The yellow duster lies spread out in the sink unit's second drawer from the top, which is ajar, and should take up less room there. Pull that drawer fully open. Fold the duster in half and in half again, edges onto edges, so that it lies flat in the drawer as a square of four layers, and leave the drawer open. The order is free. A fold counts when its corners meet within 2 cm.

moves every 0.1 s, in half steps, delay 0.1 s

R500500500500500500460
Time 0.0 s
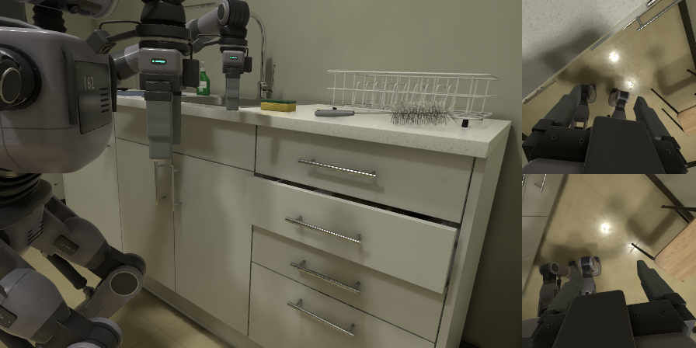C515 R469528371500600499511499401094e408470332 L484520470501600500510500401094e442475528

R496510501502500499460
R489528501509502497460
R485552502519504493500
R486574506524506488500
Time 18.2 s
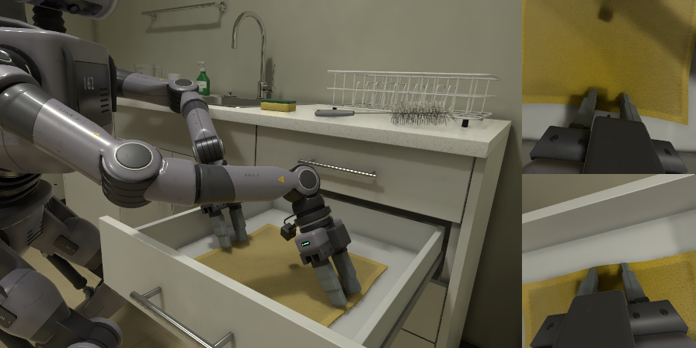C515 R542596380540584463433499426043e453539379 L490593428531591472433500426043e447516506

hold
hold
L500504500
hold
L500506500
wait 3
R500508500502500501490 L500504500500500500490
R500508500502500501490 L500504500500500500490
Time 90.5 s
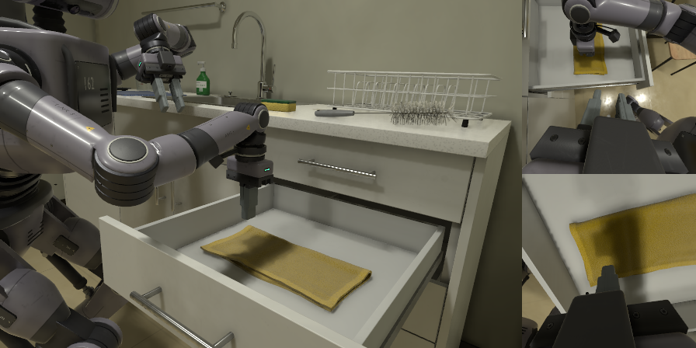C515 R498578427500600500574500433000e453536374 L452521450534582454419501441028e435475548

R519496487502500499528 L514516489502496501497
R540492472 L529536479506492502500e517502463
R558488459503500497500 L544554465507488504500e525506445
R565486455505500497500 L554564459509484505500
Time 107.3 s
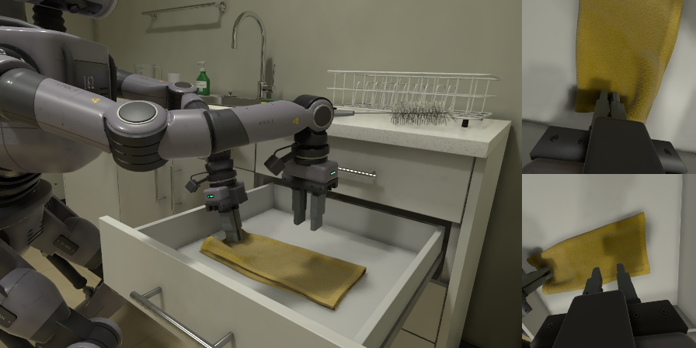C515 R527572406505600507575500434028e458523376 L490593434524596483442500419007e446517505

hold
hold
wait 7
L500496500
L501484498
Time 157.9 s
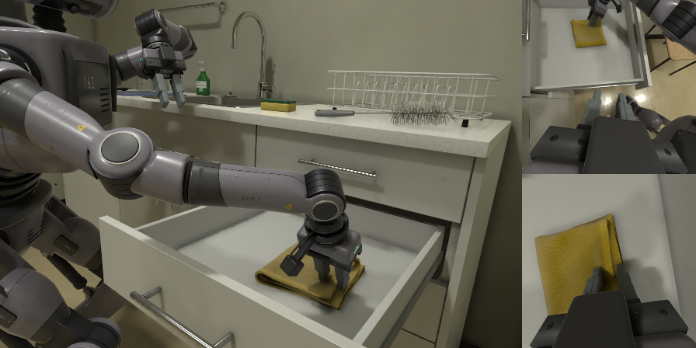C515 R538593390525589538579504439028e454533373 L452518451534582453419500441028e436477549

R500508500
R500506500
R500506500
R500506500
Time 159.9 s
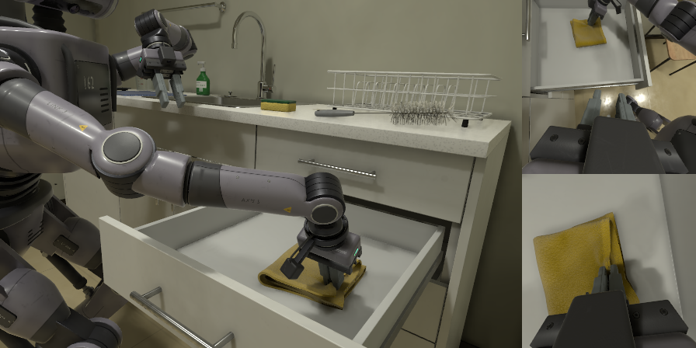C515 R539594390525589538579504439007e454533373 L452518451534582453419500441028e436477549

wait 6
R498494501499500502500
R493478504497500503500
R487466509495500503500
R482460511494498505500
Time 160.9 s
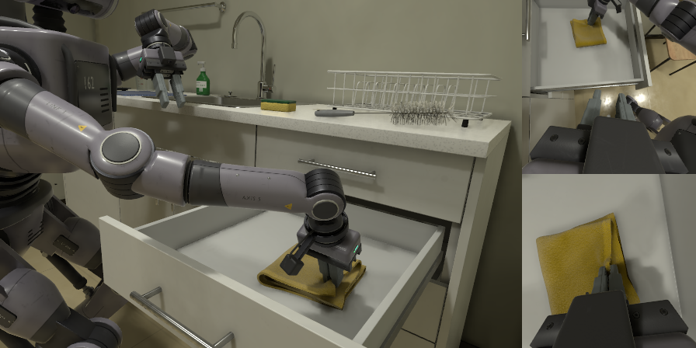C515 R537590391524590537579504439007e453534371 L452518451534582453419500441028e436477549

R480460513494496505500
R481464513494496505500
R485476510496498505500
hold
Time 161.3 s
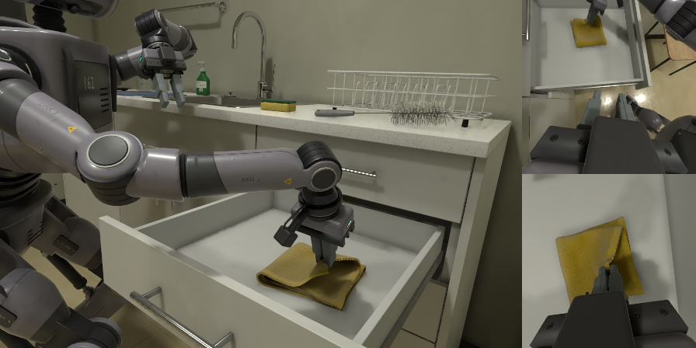C515 R534583394520592534580505441007e452533367 L452518451534582453419500441028e436477549

hold
hold
hold
R505506497501500498500
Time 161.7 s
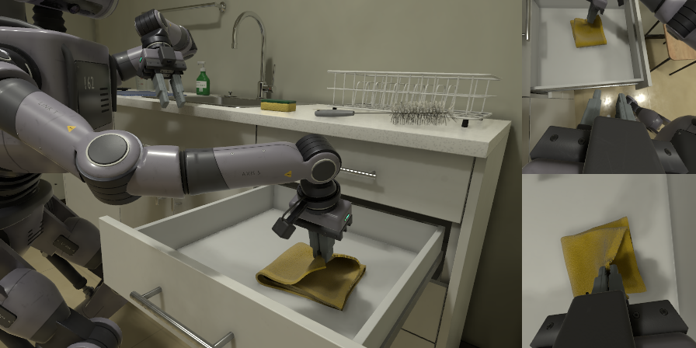C515 R533582394520592534580505441007e452533367 L452518451534582453419500441028e436477549

R512522493501502496500
R517534491502504494500
R519536491502504492500
R514532494
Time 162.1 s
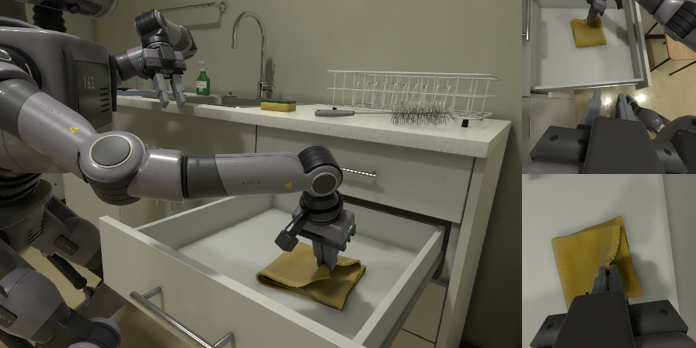C515 R536588392524591535579503439007e452534370 L452518451534582453419500441028e436477549

R507526498
R502518501
R500510500
R501508498
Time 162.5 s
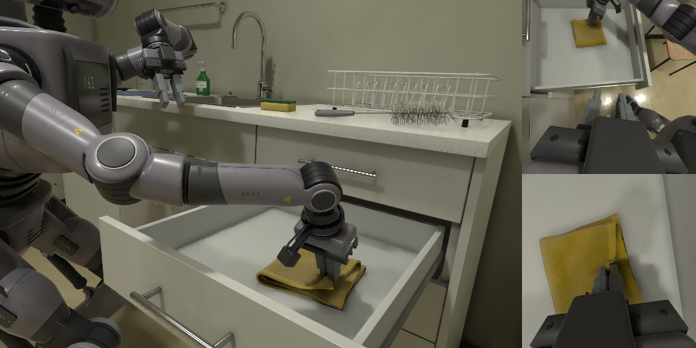C515 R537592392524591535579502439007e453535371 L452518451534582453419500441028e436477549

R500506500
R500506500
R500506500
R500506500
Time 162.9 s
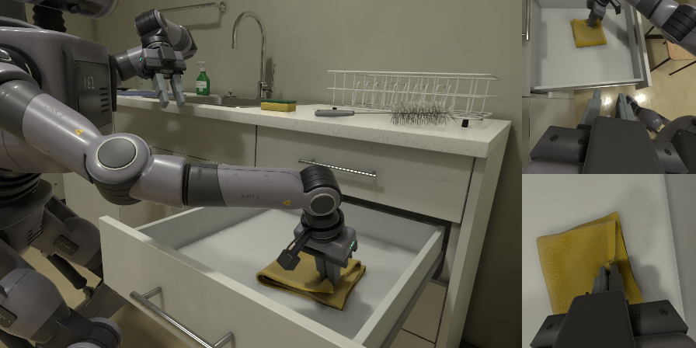C515 R537594392524591535579502439007e453535372 L452518451534582453419500441028e436477549

hold
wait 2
R500504500
hold
R500504500
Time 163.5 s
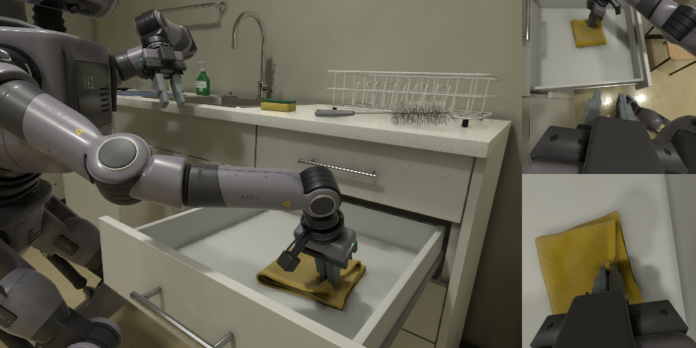C515 R537594392524591535579502439007e453535372 L452518451534582453419500441028e436477549

R500506500
hold
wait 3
R500500500
hold
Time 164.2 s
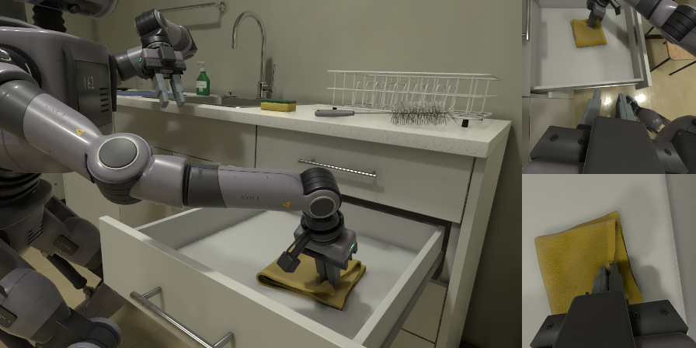C515 R537594392524591535579502439007e453535372 L452518451534582453419500441028e436477549

hold
hold
R500500500
hold
hold
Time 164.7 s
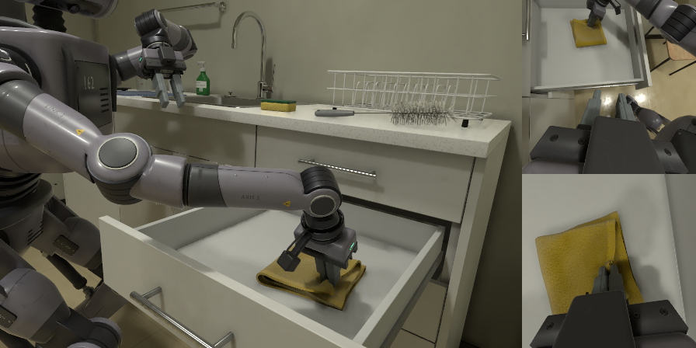C515 R537594392524591535579502439007e453535372 L452518451534582453419500441028e436477549

hold
hold
R500502500500500500533
hold
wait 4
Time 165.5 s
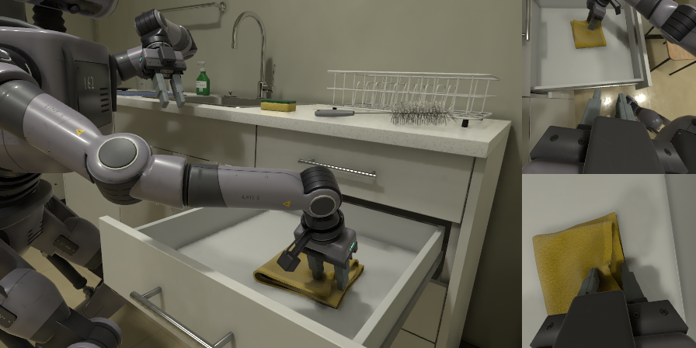C515 R537594392524591534579502439040e453535372 L452518451534582453419500441028e436477549

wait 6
R500506500
R500512500
hold
hold
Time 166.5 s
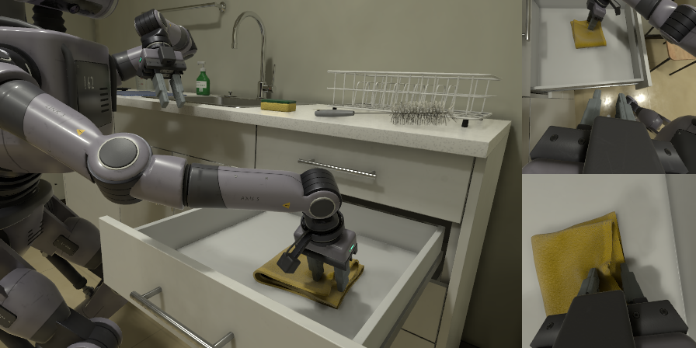C515 R537594392525590535579502439040e453535373 L452518451534582453419500441028e436477549

hold
R499508502500500500490
R500508500500500500490
R500508500500500500490
hold
R500508500500502500490
R500508500500502500490
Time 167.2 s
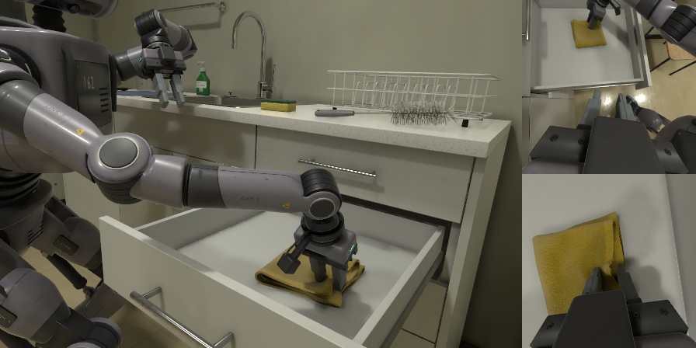C515 R537594392525590535579502439021e453535372 L452518451534582453419500441028e436477549

R498508499500500500490
R498508499498500499490
R498510499498500501493
R498508499499500502493
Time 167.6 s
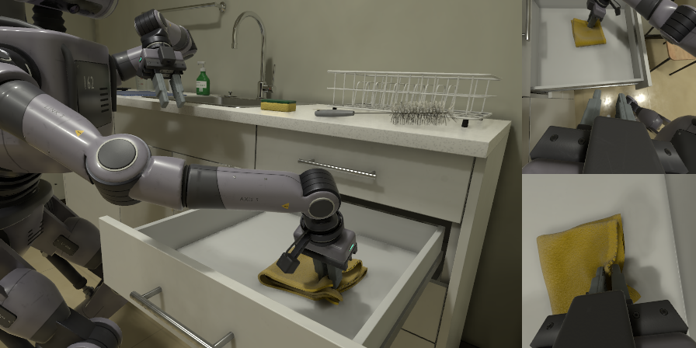C515 R537594392525590535579502438012e453536372 L452518451534582453419500441028e436477549

R499510498499500502494
R499510498499500502494
R499510498499500502494
hold
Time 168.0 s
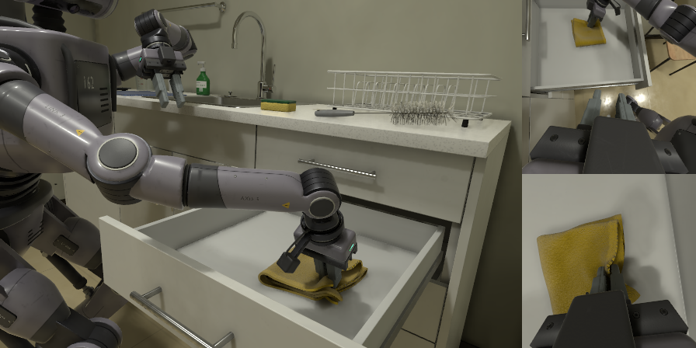C515 R537594392525590535579502439011e453535373 L452518451534582453419500441028e436477549

hold
hold
R498508499
R496500501
R493490502
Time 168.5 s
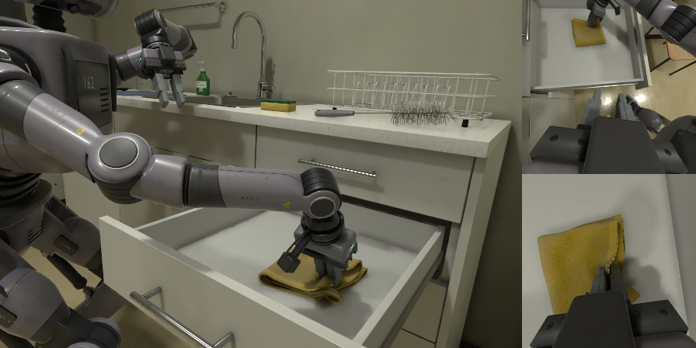C515 R537594392524590535579502439011e453535372 L452518451534582453419500441028e436477549

R491484502
R493482502500502500500
R497488503
hold
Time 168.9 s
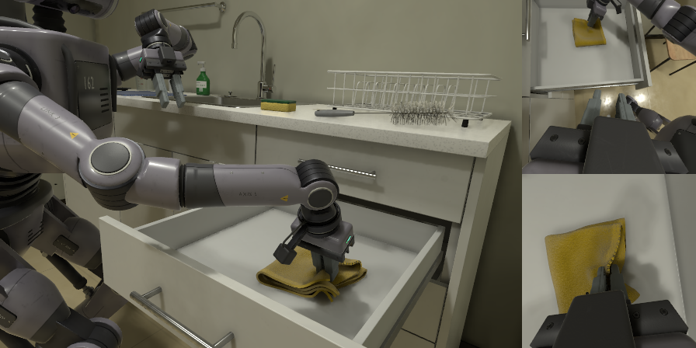C515 R536591393525591535579502438011e451536369 L452518451534582453419500441028e436477549

hold
R500506500
R500512500
R500516500
R502514501
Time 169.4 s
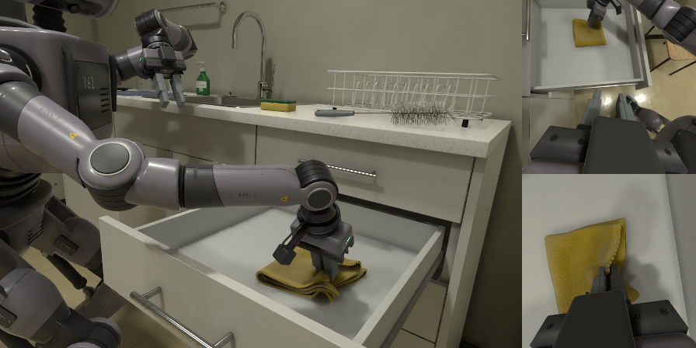C515 R536593393525591535579502438011e451537370 L452518451534582453419500441028e436477549

R500510500
R500506500
hold
hold
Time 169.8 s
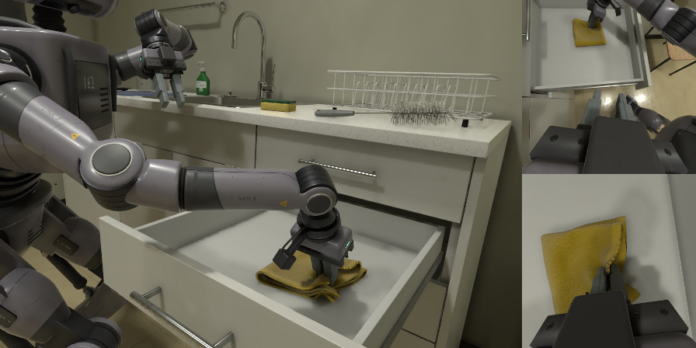C515 R536593393525590535579502438011e451537370 L452518451534582453419500441028e436477549

R500504500500500500531
hold
hold
hold
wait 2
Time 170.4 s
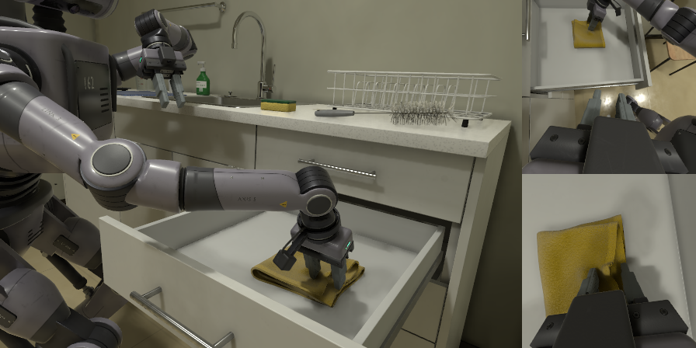C515 R536594393525590535579502438042e451537370 L452518451534582453419500441028e436477549

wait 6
R500500500
R498482499
R499462498
R498454491
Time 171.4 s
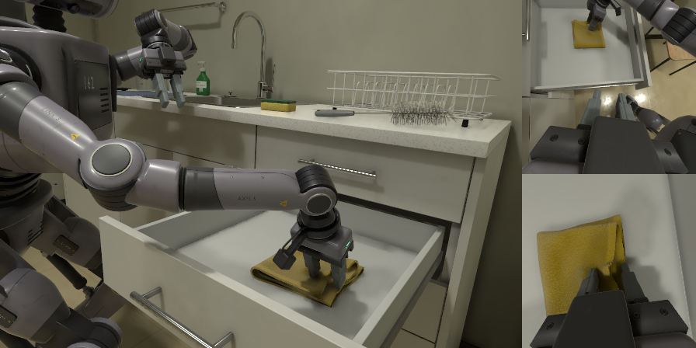C515 R536590393525590535579502438042e451536369 L452518451534582453419500441028e436477549

R497458489499500502500
R498474493499500502500
hold
R501498498
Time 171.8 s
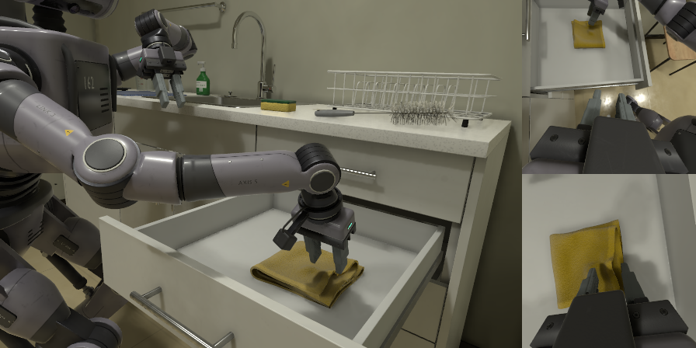C515 R535584391524591535579503438042e451535367 L452518451534582453419500441028e436477549

hold
hold
hold
R500518500500500500489
R501534498
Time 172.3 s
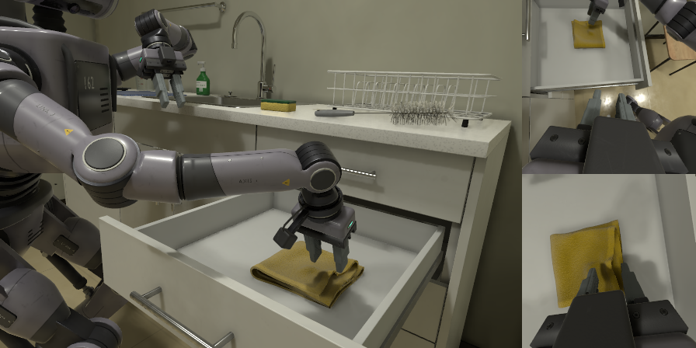C515 R536585391524591535579503438042e451535367 L452518451534582453419500441028e436477549

R501538498
R500532500
R499524502
R500518500
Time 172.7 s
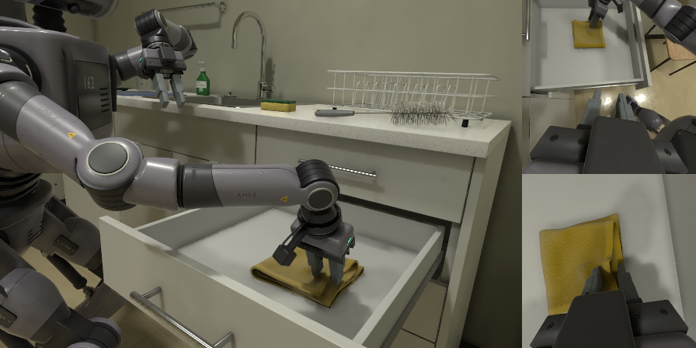C515 R535592391524591535579503438031e451537369 L452518451534582453419500441028e436477549

R501512498
R500512500
R500508500500500500497
R498504499500500500490
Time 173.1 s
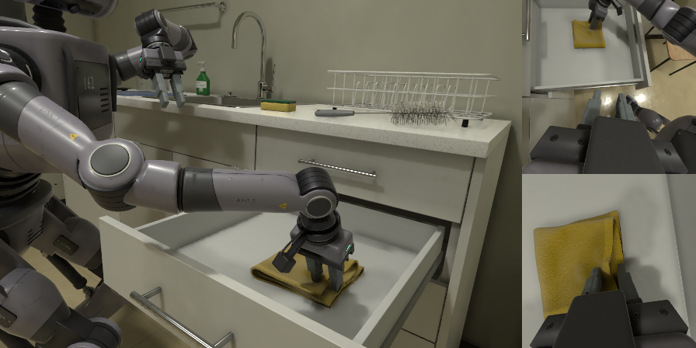C515 R535594391524591535579503438021e451537370 L452518451534582453419500441028e436477549

hold
R501504498500500500509
hold
hold
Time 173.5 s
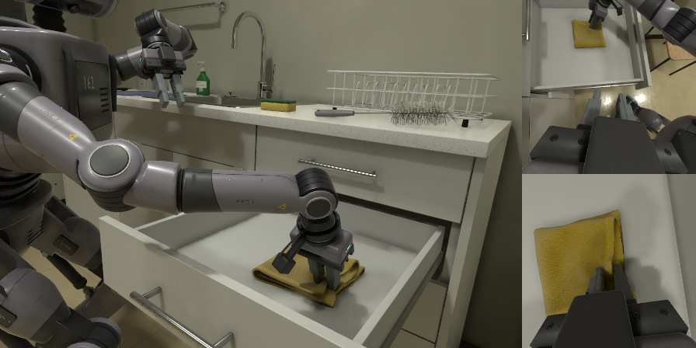C515 R535594391524590535579503438021e451537370 L452518451534582453419500441028e436477549

hold
hold
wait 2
R498502499498500499490
R498504499498500499490
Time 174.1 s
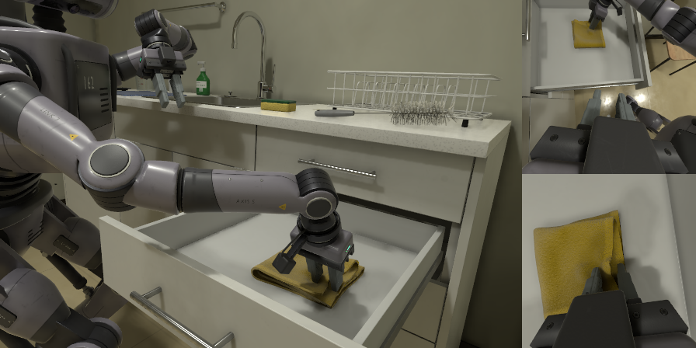C515 R535594391525591535579502438030e451537370 L452518451534582453419500441028e436477549

R500504500500500500490
hold
hold
R500504500500500500490
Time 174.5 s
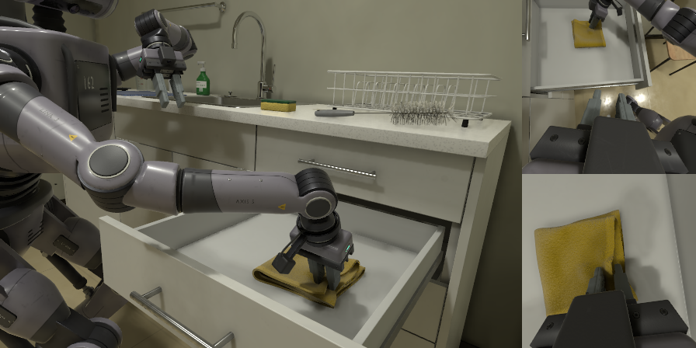C515 R535594391525590535579502438020e451537370 L452518451534582453419500441028e436477549

R500504500500500500490
R500504500500500500495
R500502500500500500495
hold
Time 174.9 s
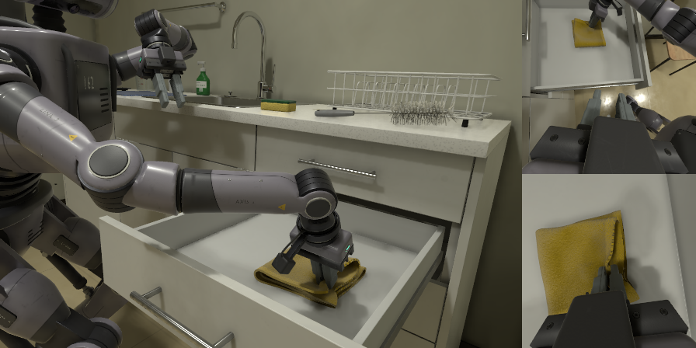C515 R535594391525590535579502438009e451537370 L452518451534582453419500441028e436477549

R501504498
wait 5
R498496501498500501500
R493486502
R491476503498500501500
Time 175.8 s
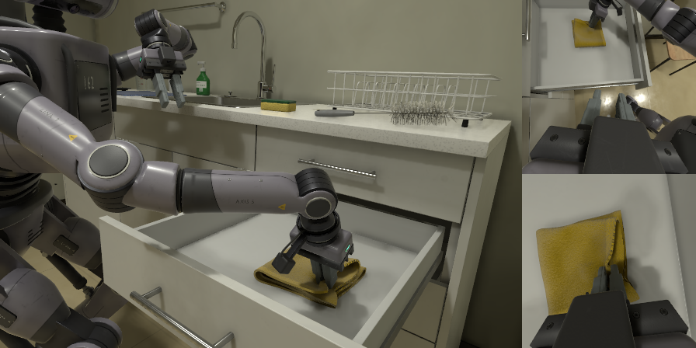C515 R535593391524591534579502438008e450537369 L452518451534582453419500441028e436477549

R491474503498500501500
R494478505498500501500
R497490503
hold
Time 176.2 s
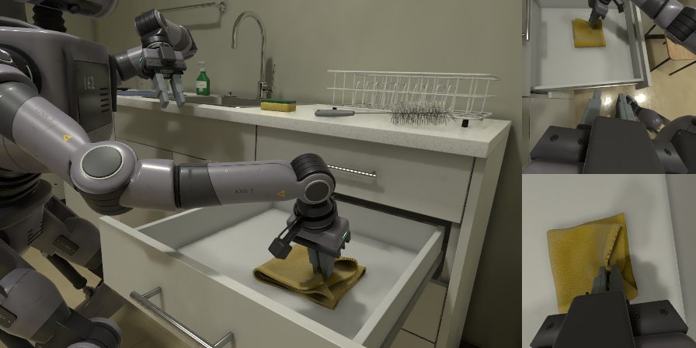C515 R534588392523591533579502438008e450537367 L452518451534582453419500441028e436477549

hold
hold
R488478507502498501500
R474454517503496503500
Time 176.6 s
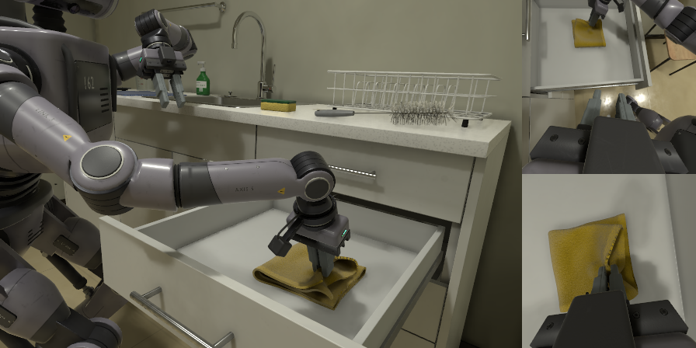C515 R533587393523591533579503439008e449537366 L452518451534582453419500441028e436477549

R459442526505492506500
R451444533506490508500e488494471
R444448540508488509500
R441454543509488511500
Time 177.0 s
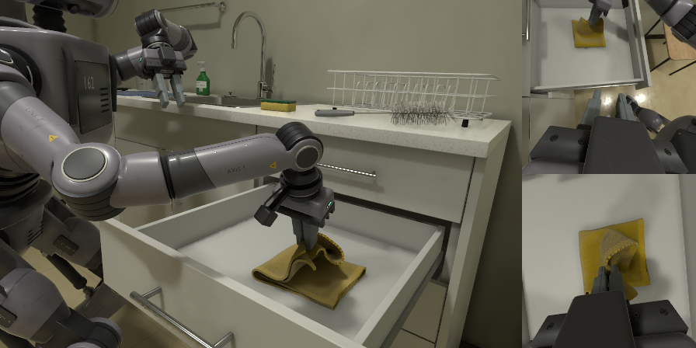C515 R523575400517591539582509444008e446537360 L452518451534582453419500441028e436477549

R436464548511486514500
R431478549513486514500
R429496550514486517500
R431512549513484520500
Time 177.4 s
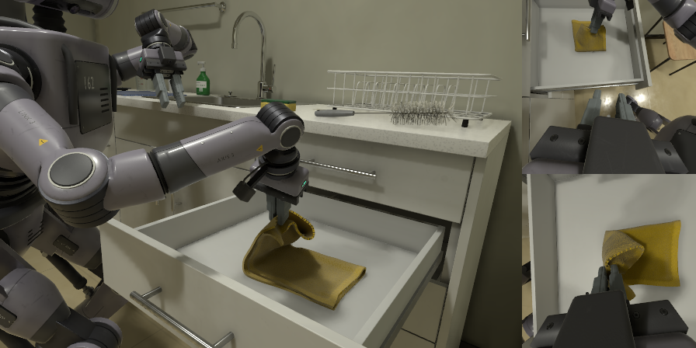C515 R509570410503588547586522453008e444540358 L452518451534582453419500441028e436477549

R436528548513482520500
R438538546513484520500
R441550543511488520500
R452554536508492517500
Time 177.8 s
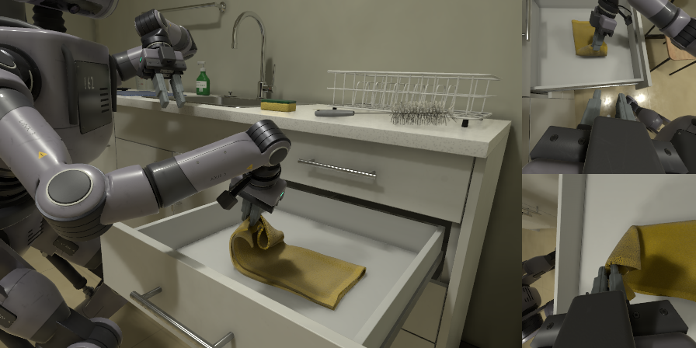C515 R494579421484582555585540466008e441546361 L452518451534582453419500441028e436477549

R460552528507492512500
R473542519505494510500
R486524511
hold
